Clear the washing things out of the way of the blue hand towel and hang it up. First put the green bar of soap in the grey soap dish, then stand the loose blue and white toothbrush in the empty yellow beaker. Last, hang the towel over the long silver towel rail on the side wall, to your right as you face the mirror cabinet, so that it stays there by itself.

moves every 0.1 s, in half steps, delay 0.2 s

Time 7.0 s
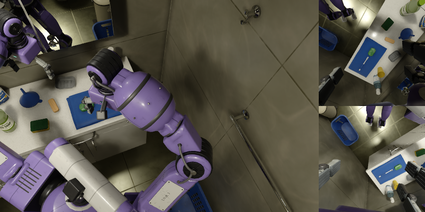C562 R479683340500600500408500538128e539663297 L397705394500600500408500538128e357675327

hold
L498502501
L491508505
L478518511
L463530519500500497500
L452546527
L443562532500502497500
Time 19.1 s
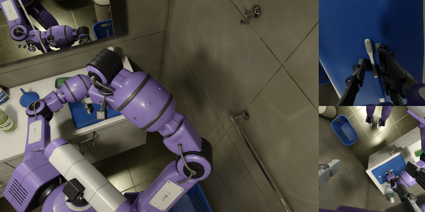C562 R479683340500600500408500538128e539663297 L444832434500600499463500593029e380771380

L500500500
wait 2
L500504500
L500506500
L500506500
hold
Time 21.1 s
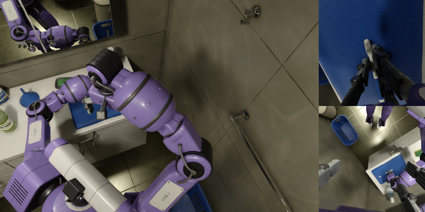C562 R479683340500600500408500538128e539663297 L444833434500600500463500593010e380771380

L500500500500500500495
L500500500500500500495
hold
hold
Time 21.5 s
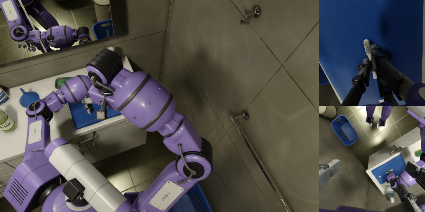C562 R479683340500600500408500538128e539663297 L444833434500600500463500593009e380771380

hold
hold
L503502500
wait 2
L500500500
hold
L500498500
L500480500503506503500
L498454501506512510500
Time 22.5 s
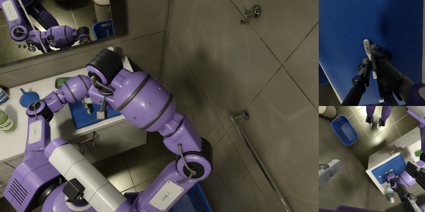C562 R479683340500600500408500538128e539663297 L444832434499600500463500593009e380771380

L497428503510520518500
L495412507513526523500
L492414518516534531500
L487428530520540535500
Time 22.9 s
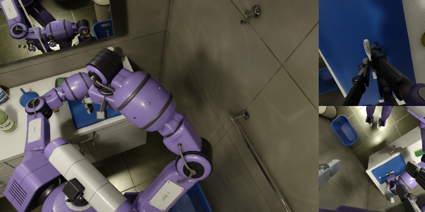C562 R479683340500600500408500538128e539663297 L444818435489599508477489597009e381764383

L485444540523544538500
L483452544523546541500
L483456547524546543500
L483456547526546541500
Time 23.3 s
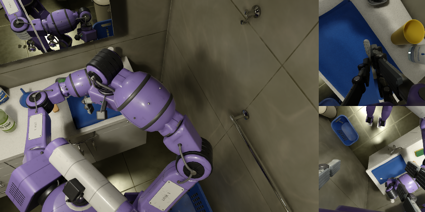C562 R479683340500600500408500538128e539663297 L440805443467589531515472595009e385755386

L483456547526546541500
L483456547526546541500
L483456547524548540500
L483456547524548540500e465466491
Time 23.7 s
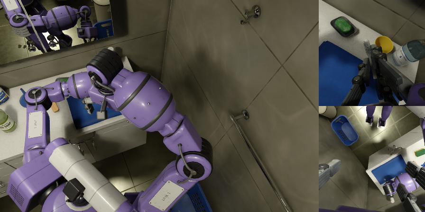C562 R479683340500600500408500538128e539663297 L436795454458568560556467576009e384748386

L484456546524546540500
L486456544524546540500
L486458542523546538500
L488462540523542535500
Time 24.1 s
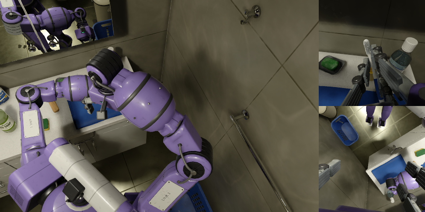C562 R479683340500600500408500538128e539663297 L433785464467543584587479545009e376742384

L488468537519536531500
L488476535514528525500
L492488545509518513500
L492502558505510506500
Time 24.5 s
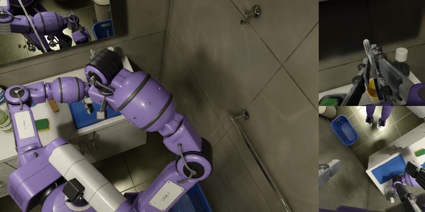C562 R479683340500600500408500538128e539663297 L430778472484523596598497517009e367738380

L492508552
L495508539
L497504521
hold
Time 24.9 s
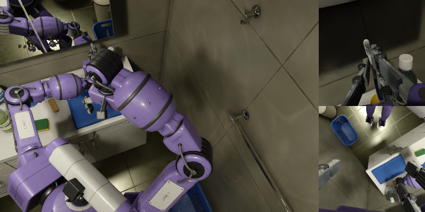C562 R479683340500600500408500538128e539663297 L429778483487521597599500513009e369740381

hold
hold
L499522498
L500544497
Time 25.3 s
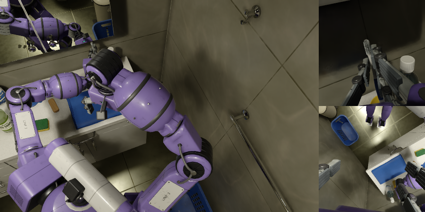C562 R479683340500600500408500538128e539662297 L429779484488521597599500513009e369740381

L502562496e510524505
L502568496
L502570496
L502566496498500501500
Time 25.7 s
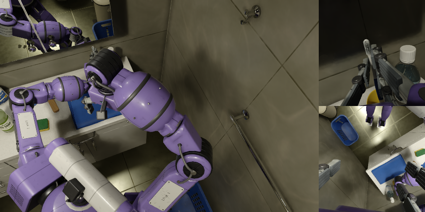C562 R479683340500600500408500538128e539663297 L429791483487521597599499513009e371745382

L500554497
L500538497
L499528498
L500524500500500500526
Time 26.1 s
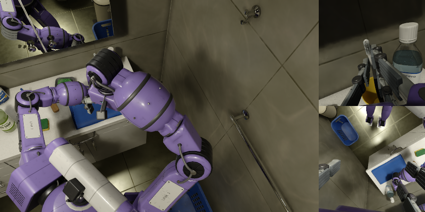C562 R479683340500600500408500538128e539663297 L429803483487521597599500513009e373752382

L500516500
hold
hold
hold
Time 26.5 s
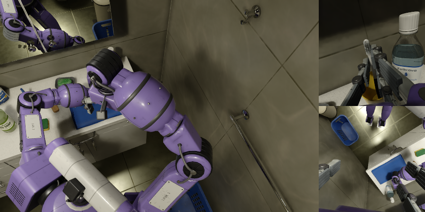C562 R479683340500600500408500538128e539663297 L429806483487521597599500513009e374754382

hold
hold
hold
hold
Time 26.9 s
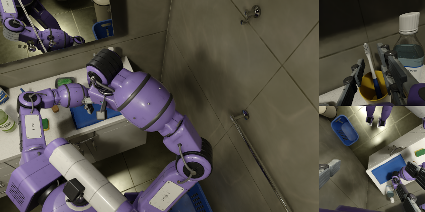C562 R479683340500600500408500538128e539663297 L429806482487521597599500513036e374754382

hold
L503492479499498498500
L504486456498494494500
L506478434495490488500
L500474418491484487500e482476495
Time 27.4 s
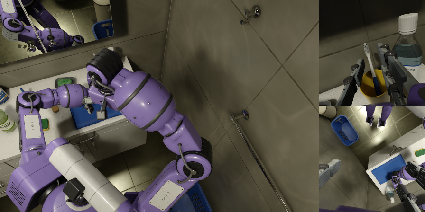C562 R479683340500600500408500538128e539663297 L429804478486522596599498515036e372753382

L478474415488476481500e476472491
L457480421485470474500e468474485
L437486425482464471500e462476481
L425486427479462468500e453468474
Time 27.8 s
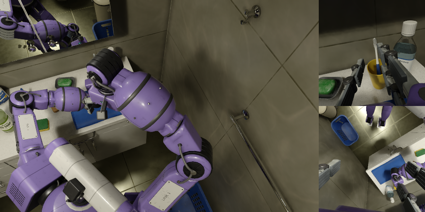C562 R479683340500600500408500538128e539663297 L425799460475533591594485531036e366747379

L422488427479462468500
L424488429479460468500
L425490427478460466500
L425488427478460466500
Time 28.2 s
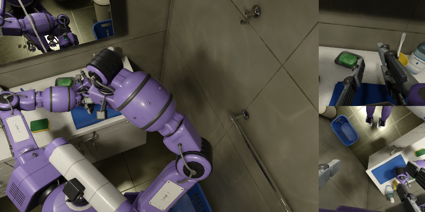C562 R479683340500600500408500538128e539663297 L409796444462554576576471558036e355740372

L425488427479460468500
L429488432481462469500
L440490441482468473500
L453492453484474479500
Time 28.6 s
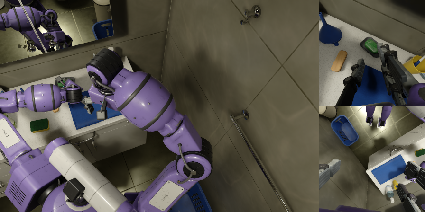C562 R479683340500600500408500538128e539663297 L393793428460573555548465581036e343729361

L467494468490482485500
L480498480494488490500
L491500489
hold
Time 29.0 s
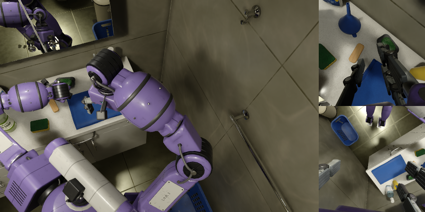C562 R479683340500600500408500538128e539663297 L386792421462582544531467589036e338722352

hold
hold
R498500501
R499504508500506500500
R497512521500514500500
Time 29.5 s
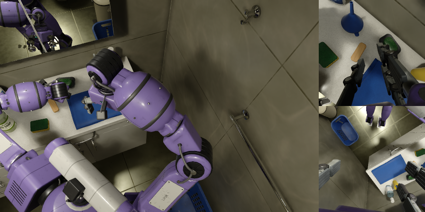C562 R479683340500600500408500538128e539663297 L385792420462582543531467589036e338722352

R495522537500522500500e496510525
R491532553501530502500e495516537 L498500501
R490542567501538502500e493520543
R488552577501546502500e488526550
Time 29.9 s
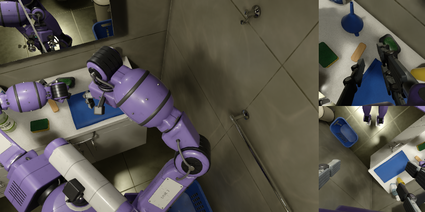C562 R478687348500600500415499553128e538665302 L385792420462582543531467589036e338722352

R486564587501552502500e488532556
R487578594501558502500e489542563
R484586600504562502500e486546566
R484600602504566502500e486556569
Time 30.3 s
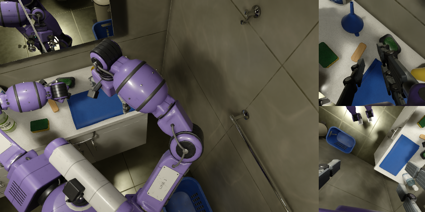C562 R475701366499600501442499581128e535671315 L385791420462582543531467589036e338722352

R482610601504570502500e484562570
R481620599504572502500e487574567
R480626595505572503500e482576567
R479634588504570505500e483582560
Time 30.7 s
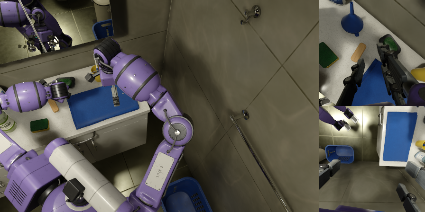C562 R471725388499600503492497600128e531685330 L385792420462582543531467589036e338722352

R475636578505570506500e484584554
R474638568507568505500e486588550
R472632559507564505500e485588540
R471630549505560506500e485590534
